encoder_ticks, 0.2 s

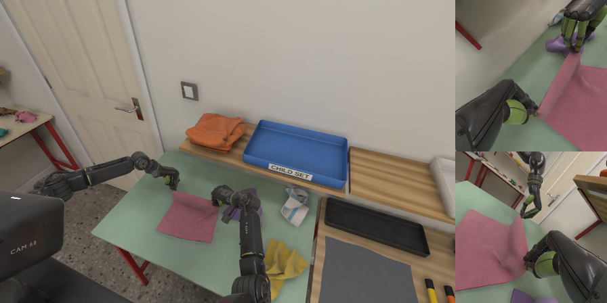R joints 43 16 -34 64 -99 60 119, 582 -36 93, 12 33 -94, 30 89 35, 0, tips 14 37 125, 23 48 125, 4 51 126, -13 47 121, -28 49 109. L joints 63 39 -74 72 83 -49 1, 584 181 92, -17 -16 -97, -87 48 8, 0, tips 13 -41 125, 20 -48 125, 5 -46 124, -12 -47 121, -28 -49 109. Torso joints 449. Base. Camera 65 -306 923, 69 28 -67, 38 -92 0
2535,2230,1656,2773,925,2729,3400,0,14,37,125,23,48,125,4,51,126,-13,47,121,-28,49,109,2763,2497,1210,2866,2988,1488,2064,0,13,-41,125,20,-48,125,5,-46,124,-12,-47,121,-28,-49,109,449,0,0,2048

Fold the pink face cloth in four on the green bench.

2551,2208,1658,2704,934,2720,3353,0,17,60,116,20,37,121,4,44,122,-13,48,121,-28,50,109,2760,2462,1214,2800,3001,1490,2014,0,17,-63,116,19,-36,120,5,-42,122,-12,-47,121,-28,-50,109,449,0,0,2048
